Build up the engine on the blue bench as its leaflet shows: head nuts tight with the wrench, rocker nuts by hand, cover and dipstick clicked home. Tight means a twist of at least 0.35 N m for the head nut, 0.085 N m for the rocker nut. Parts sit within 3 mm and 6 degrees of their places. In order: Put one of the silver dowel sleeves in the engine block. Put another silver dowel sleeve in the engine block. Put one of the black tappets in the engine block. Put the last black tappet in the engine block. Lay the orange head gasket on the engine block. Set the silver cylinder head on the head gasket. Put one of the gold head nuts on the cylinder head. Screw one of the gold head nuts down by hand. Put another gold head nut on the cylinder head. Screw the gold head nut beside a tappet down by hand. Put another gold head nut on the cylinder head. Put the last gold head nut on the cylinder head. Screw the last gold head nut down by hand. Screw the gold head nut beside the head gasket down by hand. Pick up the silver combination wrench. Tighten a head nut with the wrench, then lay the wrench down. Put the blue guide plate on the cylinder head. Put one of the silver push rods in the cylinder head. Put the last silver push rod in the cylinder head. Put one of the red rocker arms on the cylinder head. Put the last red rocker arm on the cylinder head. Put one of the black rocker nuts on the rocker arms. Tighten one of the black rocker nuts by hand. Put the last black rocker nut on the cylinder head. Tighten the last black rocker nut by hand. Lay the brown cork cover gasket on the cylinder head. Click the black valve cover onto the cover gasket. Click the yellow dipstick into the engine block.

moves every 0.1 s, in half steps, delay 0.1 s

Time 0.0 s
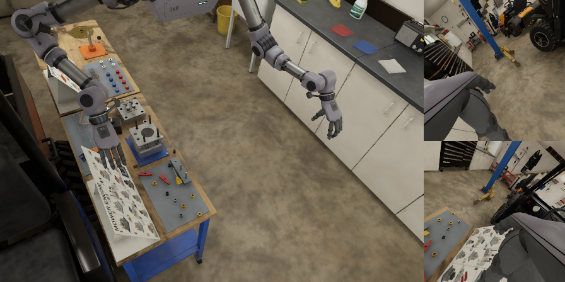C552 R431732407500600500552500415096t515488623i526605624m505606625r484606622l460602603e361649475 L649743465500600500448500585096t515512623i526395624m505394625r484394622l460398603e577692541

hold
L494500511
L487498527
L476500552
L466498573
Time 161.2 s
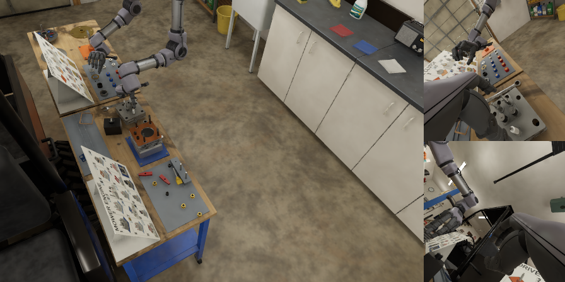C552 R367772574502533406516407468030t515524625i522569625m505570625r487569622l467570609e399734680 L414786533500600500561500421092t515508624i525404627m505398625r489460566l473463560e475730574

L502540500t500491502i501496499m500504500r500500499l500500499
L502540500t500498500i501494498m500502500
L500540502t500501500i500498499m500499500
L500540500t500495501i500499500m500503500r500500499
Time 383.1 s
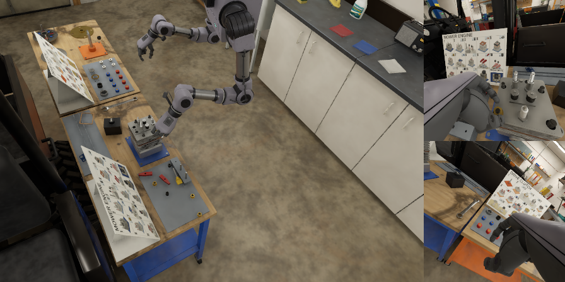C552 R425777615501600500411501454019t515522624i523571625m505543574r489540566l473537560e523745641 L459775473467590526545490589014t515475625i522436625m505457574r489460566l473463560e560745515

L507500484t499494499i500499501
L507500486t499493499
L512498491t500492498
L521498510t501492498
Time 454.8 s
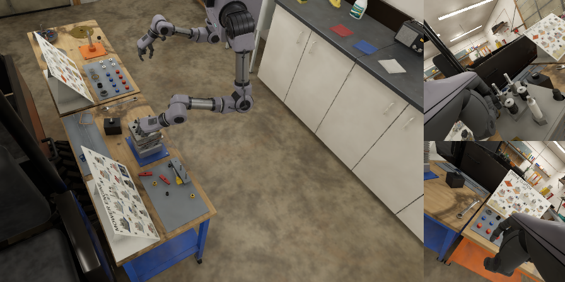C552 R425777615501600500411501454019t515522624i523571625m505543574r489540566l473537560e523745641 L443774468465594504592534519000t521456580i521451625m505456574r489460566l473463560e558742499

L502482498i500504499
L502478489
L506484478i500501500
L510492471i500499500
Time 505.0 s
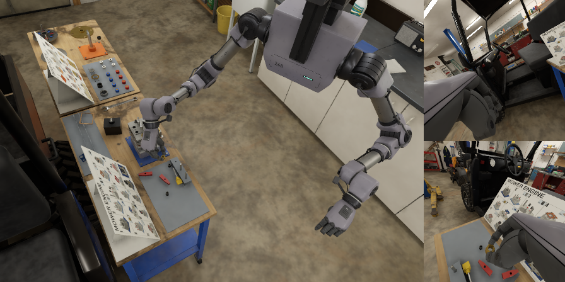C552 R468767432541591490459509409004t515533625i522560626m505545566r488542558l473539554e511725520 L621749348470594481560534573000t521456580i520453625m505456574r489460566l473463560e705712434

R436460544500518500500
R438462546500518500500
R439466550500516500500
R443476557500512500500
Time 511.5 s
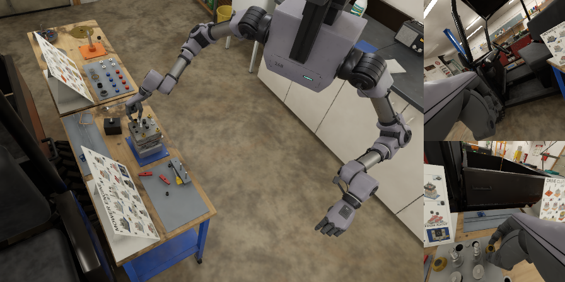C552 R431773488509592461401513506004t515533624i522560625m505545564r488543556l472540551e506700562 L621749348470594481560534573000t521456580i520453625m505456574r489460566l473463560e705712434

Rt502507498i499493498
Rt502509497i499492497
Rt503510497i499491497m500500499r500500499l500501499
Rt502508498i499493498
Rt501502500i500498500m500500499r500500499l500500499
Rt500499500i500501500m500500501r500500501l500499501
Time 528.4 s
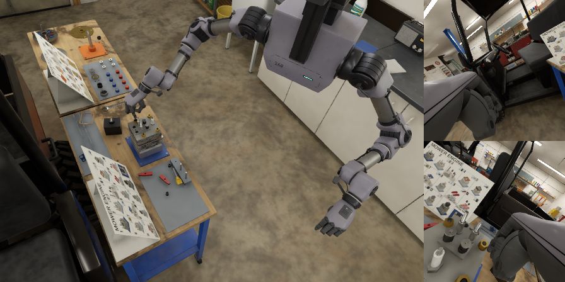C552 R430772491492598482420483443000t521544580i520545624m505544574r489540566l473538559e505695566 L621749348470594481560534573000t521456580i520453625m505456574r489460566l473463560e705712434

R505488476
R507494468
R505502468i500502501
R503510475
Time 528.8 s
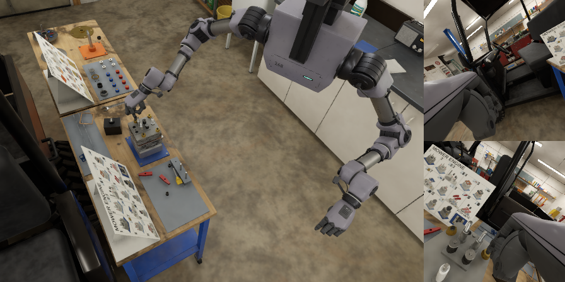C552 R431770486492598482420483443000t521543580i520544623m505544574r489540566l473538559e505695565 L621749348470594481560534573000t521456580i520453625m505456574r489460566l473463560e705712434

R501516487i500502501
R499516496
R497512507
R496504509i500501500
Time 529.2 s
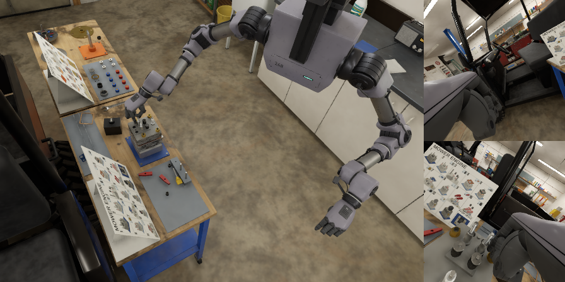C552 R431773484492598482420483443000t521544580i520546624m505544574r489540566l473538559e507701562 L621749348470594481560534573000t521456580i520453625m505456574r489460566l473463560e705712434

R492502510
R488500511
R486500513i500502501
R489500517
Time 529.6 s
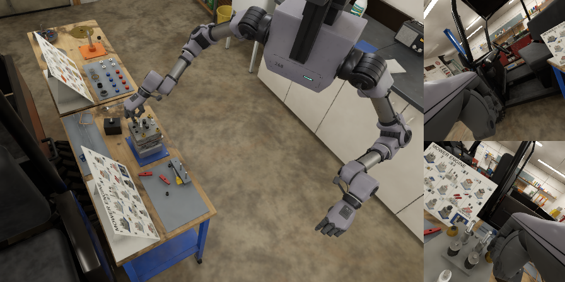C552 R429773485492598481420482443000t521544580i520547625m505544574r489540566l473538559e507701562 L621749347470594481560534573000t521456580i520453625m505456574r489460566l473463560e705712434

R494502518
R496502517i500497499
R499500515
R503500514i500495498
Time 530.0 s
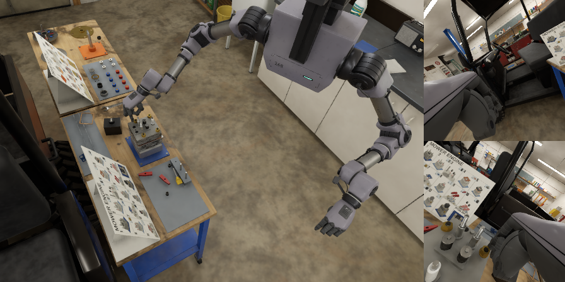C552 R428773488492598482420483443000t521544580i521550626m505544574r489540566l473538559e506699563 L620749348470594481560534573000t521456580i520453625m505456574r489460566l473463560e705712434

R509502512
R513502512
R511496512i500497499
R506490507i500498499
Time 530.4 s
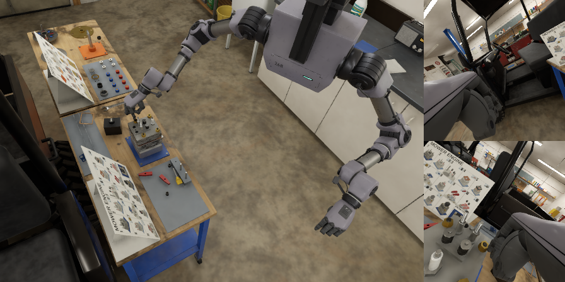C552 R429773491492598482420483443000t521544580i520545624m505544574r489540566l473538559e506697565 L620749348470594481560534573000t521456580i520453625m505456574r489460566l473463560e705712434

R503486497
R503486485i500501500
R507488474i500504502
R507492468
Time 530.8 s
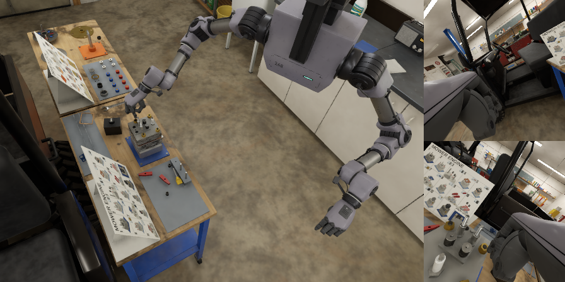C552 R430771489492598482420483443000t521543580i520544623m505544574r489540566l473538559e505694566 L621749348470594481560534573000t521456580i520453625m505456574r489460566l473463560e705712434

R506500470i500502501
R501510477i500502501
R499516488
R501518496i500501500
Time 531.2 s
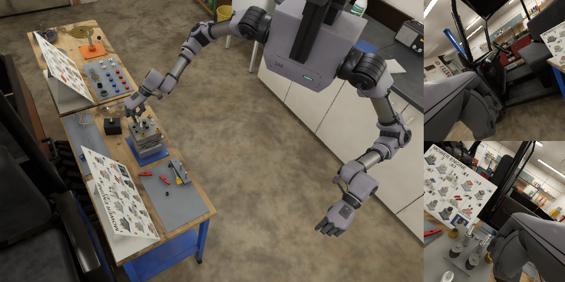C552 R431771484492598482420483443000t521544580i520547624m505544574r489540566l473538559e506699563 L621749348470594481560534573000t521456580i520453625m505456574r489460566l473463560e705712434

R499512504
R496504509
R490500512i500502501
R488502513i500501500
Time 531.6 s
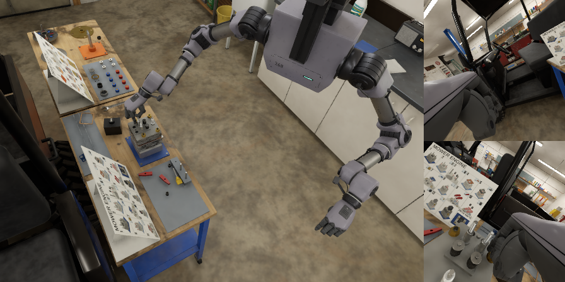C552 R430773484492598481420483443000t521544580i520547624m505544574r489540566l473538559e507702562 L621749347470594481560534573000t521456580i520453625m505456574r489460566l473463560e705712434

R488502513i500501500
R491500514i500499500
R494500518i500499500
R496502519
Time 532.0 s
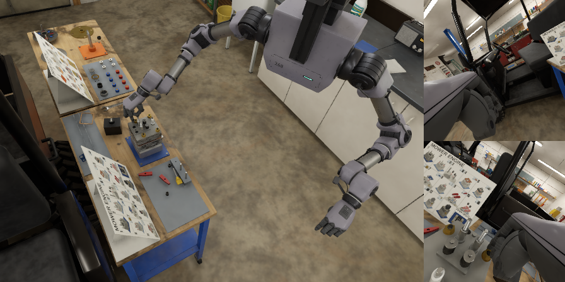C552 R428773486492598481420483443000t521544580i521550626m505544574r489540566l473538559e506701562 L621749347470594481560534573000t521456580i520453625m505456574r489460566l473463560e705712434

R499502516i500496499
R505500515i500495498
R509500512i500495498
R510500510i500496498
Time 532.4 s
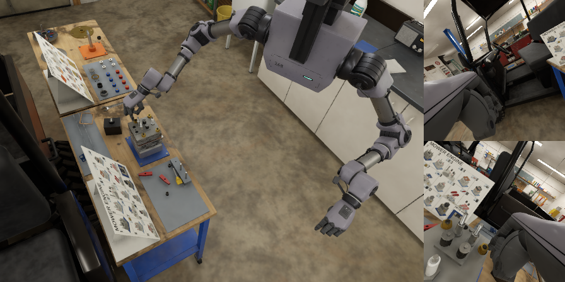C552 R428773490492598482420483443000t521544580i521550626m505544574r489540566l473538559e506698564 L620749348470594481560534573000t521456580i520453625m505456574r489460566l473463560e705712434

R509502506i500497499
Ri500496499
hold
Ri500496499
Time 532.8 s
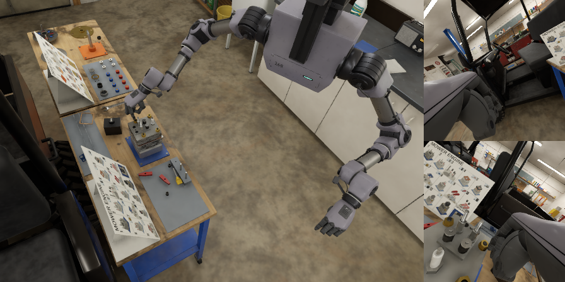C552 R429773491492598482420483443000t521544580i521550625m505544574r489540566l473538559e506697565 L620749348470594481560534573000t521456580i520453625m505456574r489460566l473463560e705712434

Ri499493497
R502494502
R503490503
R503486497i500499500
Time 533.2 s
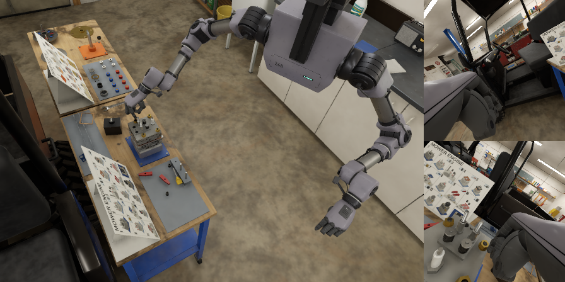C552 R429773491492598482420483443000t521544580i520543623m505544574r489540566l473538559e506696565 L621749348470594481560534573000t521456580i520453625m505456574r489460566l473463560e705712434

R503484487i500504502
R505488474
R505494468
R505504468
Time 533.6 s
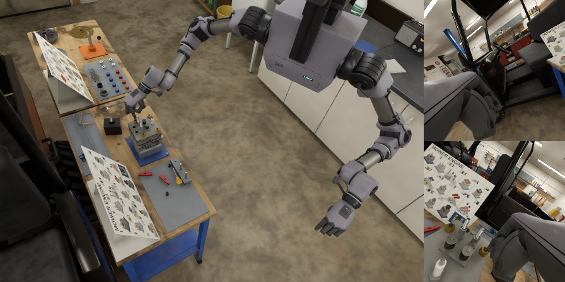C552 R430770488492598482420483443000t521544580i520546624m505544574r489540566l473538559e504694566 L620749348470594481560534573000t521456580i520453625m505456574r489460566l473463560e705712434

R503510477
R501514487
R501516496
R497512505
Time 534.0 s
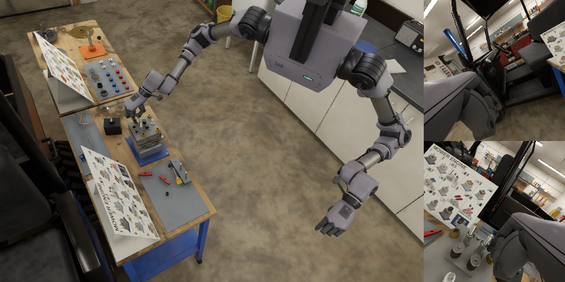C552 R431772484492598482420483443000t521544580i520547624m505544574r489540566l473538559e507701562 L621749348470594481560534573000t521456580i520453625m505456574r489460566l473463560e705712434

R496506509
R490500510
R488500511
R488500511
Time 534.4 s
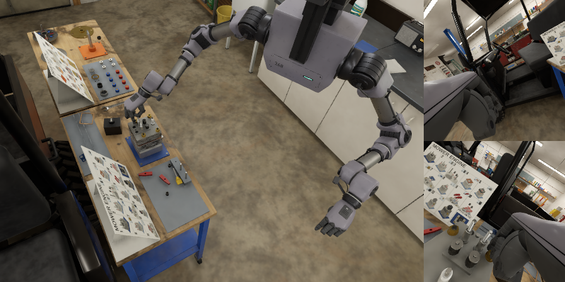C552 R430773485492598482420483443000t521544580i521549625m505544574r489540566l473538559e507701562 L621749348470594481560534573000t521456580i520453625m505456574r489460566l473463560e705712434

R491502514
R493502516i500497499
R497500517
R501500516i500495498
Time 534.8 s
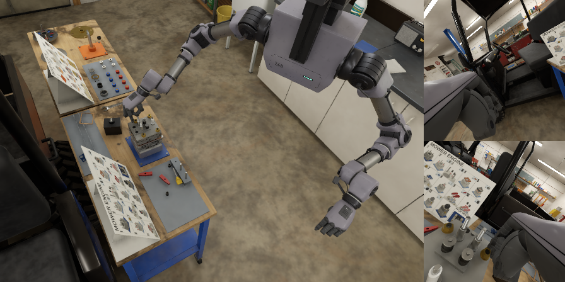C552 R428773487492598482420483443000t521544580i521550626m505544574r489540566l473538559e506700562 L621749348470594481560534573000t521456580i520453625m505456574r489460566l473463560e705712434

R504502518
R510502516i499494498
R511502514i499492497
R510496510
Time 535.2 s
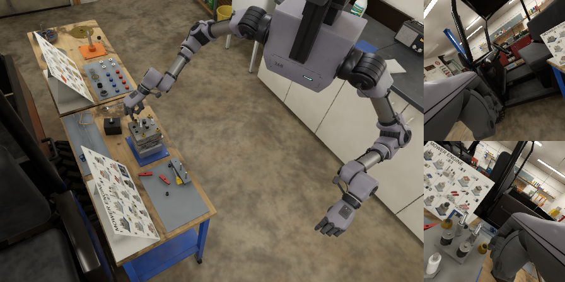C552 R428773490492598482420483443000t521544580i521551626m505544574r489540566l473538559e506698564 L620749348470594481560534573000t521456580i520453625m505456574r489460566l473463560e705712434

R508492507
R505486497i500495498
R503484487i500502501
R505486474i500502501
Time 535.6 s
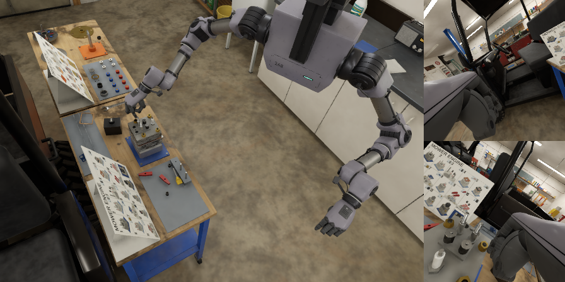C552 R430772490492598482420483443000t521544580i520542623m505544574r489540566l473538559e505694566 L621749348470594481560534573000t521456580i520453625m505456574r489460566l473463560e705712434

R505494468i500504501
R505502468
R503512477
R502516489
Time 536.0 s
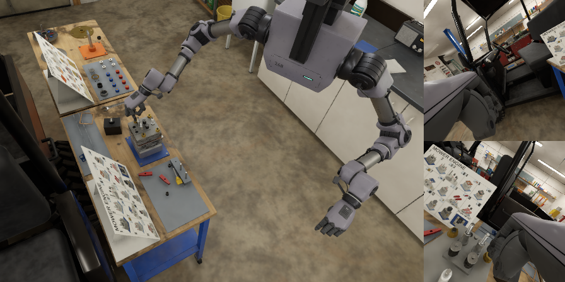C552 R431771485492598482420483443000t521544580i520545624m505544574r489540566l473538559e506698564 L621749348470594481560534573000t521456580i520453625m505456574r489460566l473463560e705712434

R500516498
R497510505
R496506509
R492502512i500501500
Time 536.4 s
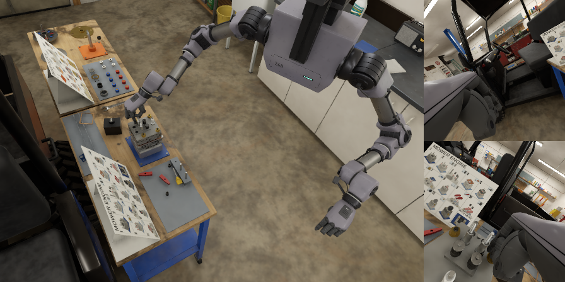C552 R431773484492598481420483443000t521544580i520545624m505544574r489540566l473538559e508702561 L621749348470594481560534573000t521456580i520453625m505456574r489460566l473463560e705712434

R488502513
R487502515i500501500
R490500519
R492500520i500501500
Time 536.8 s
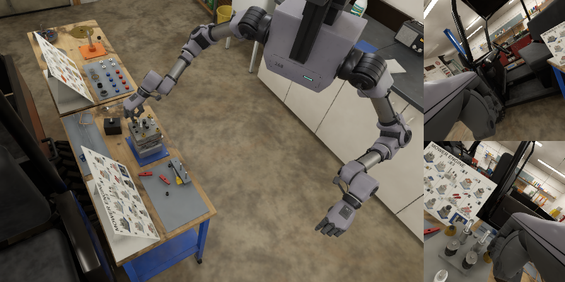C552 R429773485492598481420482443000t521544580i520548625m505544574r489540566l473538559e507701561 L621749347470594481560534573000t521456580i520453625m505456574r489460566l473463560e705712434

R496502521
R502502518
R506502517
R509502514
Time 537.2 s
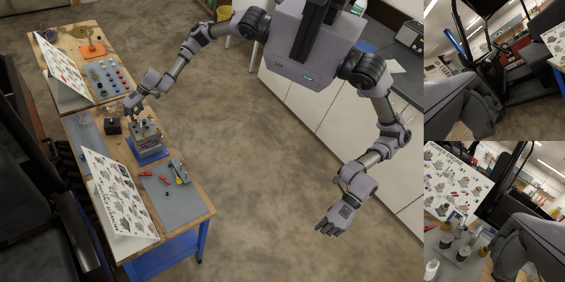C552 R428773489492598482420483443000t521544580i521549625m505544574r489540566l473538559e506699563 L620749348470594481560534573000t521456580i520453625m505456574r489460566l473463560e705712434

R513502512
R510498510i500499500
R508492507
R503484497
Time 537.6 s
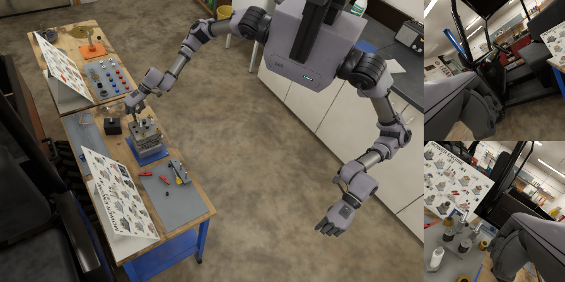C552 R429773491492598482420483443000t521544580i520546624m505544574r489540566l473538559e506696565 L621749348470594481560534573000t521456580i520453625m505456574r489460566l473463560e705712434

R503482485
R507486474
R507494468
R505504468
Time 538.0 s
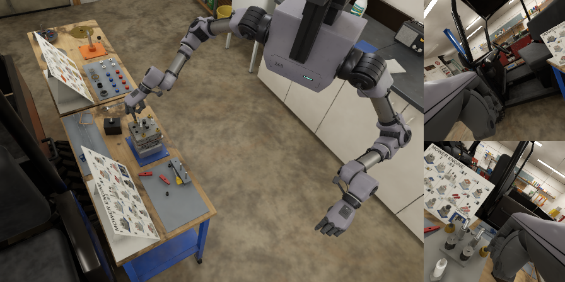C552 R430770488492598482420483443000t521544580i520547625m505544574r489540566l473538559e505694566 L621749348470594481560534573000t521456580i520453625m505456574r489460566l473463560e705712434

R503512477
R501516487
R500516498
R497512505
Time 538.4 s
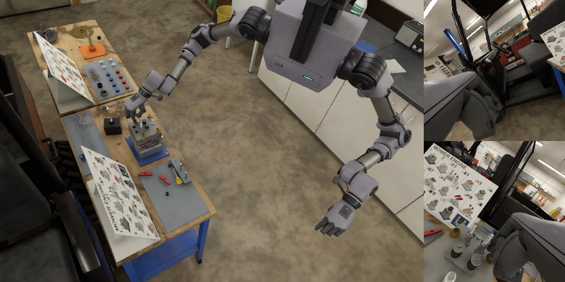C552 R431773484492598482420483443000t521544580i520547625m505544574r489540566l473538559e507701562 L621749348470594481560534573000t521456580i520453625m505456574r489460566l473463560e705712434

R495506507
R492502510
R488500511i500499500
R488500513i500498499
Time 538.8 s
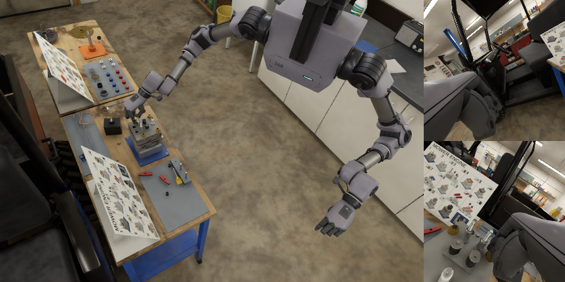C552 R430774485492598481420483443000t521544580i521549625m505544574r489540566l473538559e507702561 L621749348470594481560534573000t521456580i520453625m505456574r489460566l473463560e705712434

R491500514
R495500515i500497499
R497502515i500495498
R501502514i500494498
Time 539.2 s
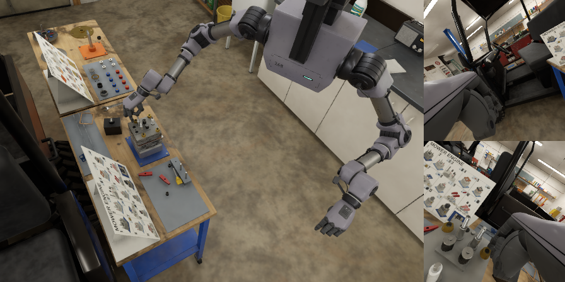C552 R428774487492598482420483443000t521544580i521551626m505544574r489540566l473538559e506700562 L620749348470594481560534573000t521456580i520453625m505456574r489460566l473463560e705712434

R503500514i499493497
R509500514i499491497
R511502514i499493497
R512502508i499493498
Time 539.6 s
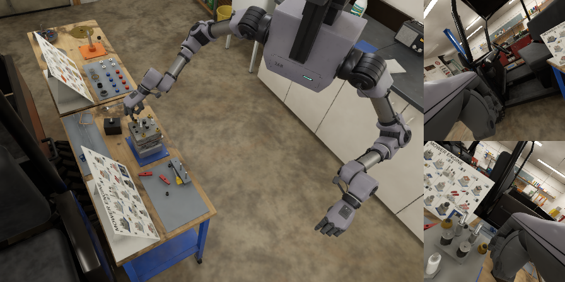C552 R428774490492598482420483443000t521544580i521549625m505544574r489540566l473538559e506698564 L620749348470594481560534573000t521456580i520453625m505456574r489460566l473463560e705712434

Ri499494498
Ri500498500
hold
hold
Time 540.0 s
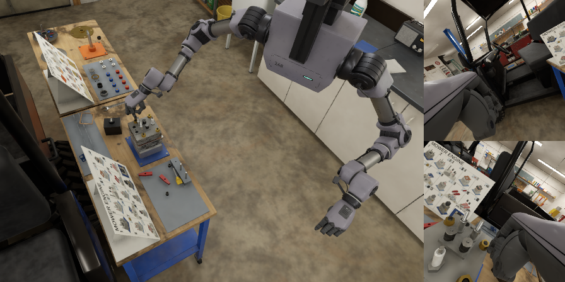C552 R429774491492598482420483443000t521544580i520543623m505544574r489540566l473538559e506697565 L621749348470594481560534573000t521456580i520453625m505456574r489460566l473463560e705712434

R500494502
R501490504
R502484498i500501500
R503484487i500504502
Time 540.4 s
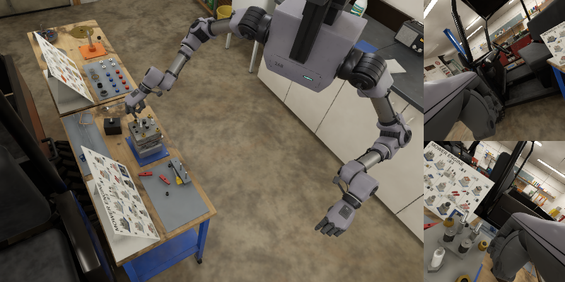C552 R430773491492598482420483443000t521544580i520543623m505544574r489540566l473538559e505695566 L621749348470594481560534573000t521456580i520453625m505456574r489460566l473463560e705712434

R507486474
R507494468i500502501
R505502468i500501500
R501512477
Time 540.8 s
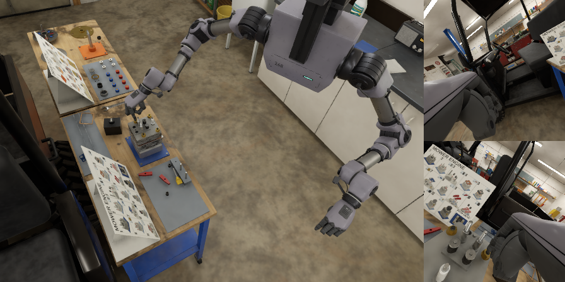C552 R431770486492598482420483443000t521544580i520546624m505544574r489540566l473538559e505696565 L621749348470594481560534573000t521456580i520453625m505456574r489460566l473463560e705712434

R499516488
R499518496i500499500
R499512504i500498499
R496506509i500499500
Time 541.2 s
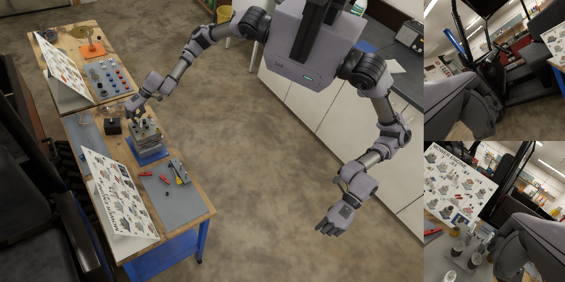C552 R431774484492598482420483443000t521544580i520547624m505544574r489540566l473538559e508702562 L621749348470594481560534573000t521456580i520453625m505456574r489460566l473463560e705712434

R492502512i500501500
R488500513i500501501
R488500513i500498499
R489500515
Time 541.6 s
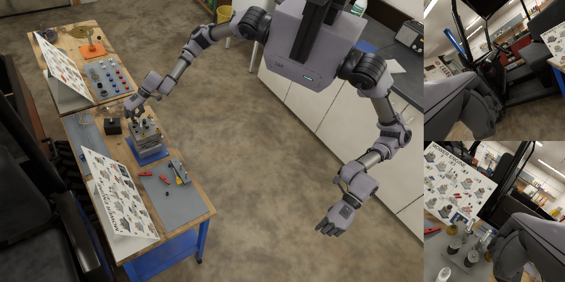C552 R429774485492598481420483443000t521544580i521550625m505544574r489540566l473538559e507702562 L621749347470594481560534573000t521456580i520453625m505456574r489460566l473463560e705712434

R493500516i500497499
R497500515
R501502514i500496499
R503502514
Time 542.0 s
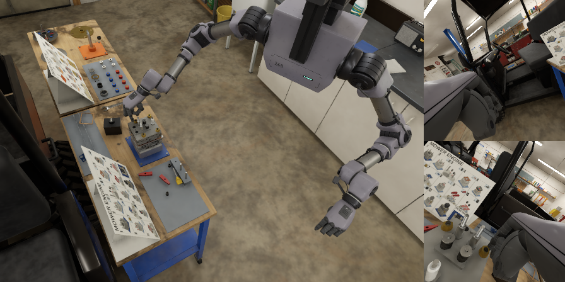C552 R428774488492598482420483443000t521544580i521551626m505544574r489540566l473538559e506700562 L621749348470594481560534573000t521456580i520453625m505456574r489460566l473463560e705712434

R507502513i500495498
R511500512i499493497
R510496510i499493498
R506490507i500498499
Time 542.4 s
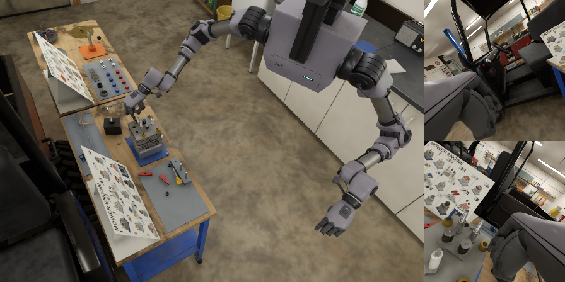C552 R429774491492598482420483443000t521544580i520546624m505544574r489540566l473538559e506697564 L621749348470594481560534573000t521456580i520453625m505456574r489460566l473463560e705712434

R501484496i500499500
R503482485i500502501
R507486474i500503501
R508494470
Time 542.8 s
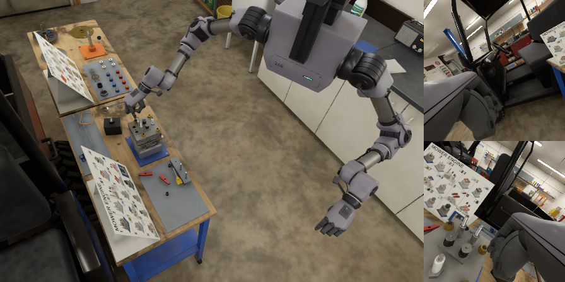C552 R430771489492598482420483443000t521544580i520545624m505544574r489540566l473538559e505694566 L621749348470594481560534573000t521456580i520453625m505456574r489460566l473463560e705712434

R505502468
R503510475
R501516485i500502501
R500518498
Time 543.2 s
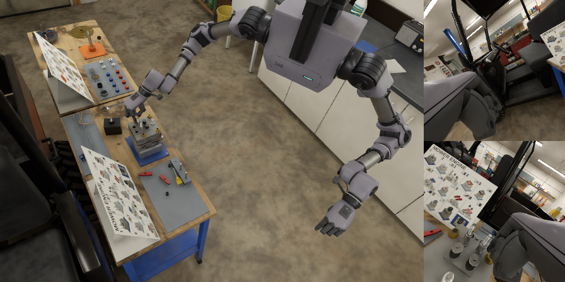C552 R431772484492598482420483443000t521544580i520545624m505544574r489540566l473538559e506699563 L621749348470594481560534573000t521456580i520453625m505456574r489460566l473463560e705712434

R497514507
R496506509
R492502510
R488500511
